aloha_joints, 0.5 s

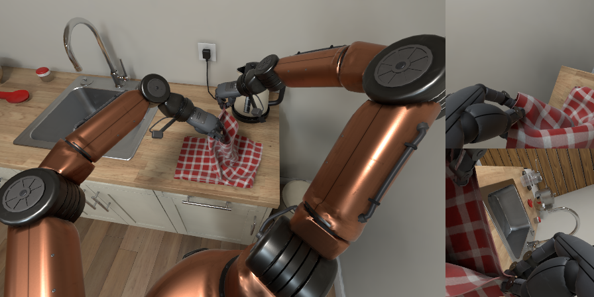R joints -102 -25 -123 107 12 24 -98, 485 -367 217, 33 -10 -94, 69 70 17, 0, tips 13 30 105, 18 40 105, 3 39 106, -11 39 103. L joints -6 83 73 67 -43 68 -87, 396 -265 210, 8 -36 -93, 83 54 -13, 0, tips 18 -60 96, 17 -67 106, 4 -32 101, -11 -46 102. Torso joints 215. Head -36 52. Camera 41 -44 687, 50 -36 -79, -59 -81 0
[-0.108, 1.455, 1.268, 1.170, -0.742, 1.195, -1.523, 0.00, 0.018, -0.060, 0.096, 0.017, -0.067, 0.106, 0.004, -0.032, 0.101, -0.011, -0.046, 0.102, -1.778, -0.432, -2.146, 1.868, 0.218, 0.413, -1.717, 0.00, 0.013, 0.030, 0.105, 0.018, 0.040, 0.105, 0.003, 0.039, 0.106, -0.011, 0.039, 0.103, 0.215, -0.626, 0.910]

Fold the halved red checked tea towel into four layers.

[0.042, 1.575, 1.255, 1.122, -0.736, 1.212, -1.712, 0.01, 0.019, -0.077, 0.081, 0.017, -0.050, 0.103, 0.005, -0.027, 0.098, -0.011, -0.045, 0.102, -2.125, -0.575, -2.403, 1.848, -0.120, 0.226, -1.393, 0.00, 0.019, 0.071, 0.078, 0.014, 0.016, 0.090, 0.005, 0.026, 0.097, -0.011, 0.039, 0.103, 0.215, -0.626, 0.910]
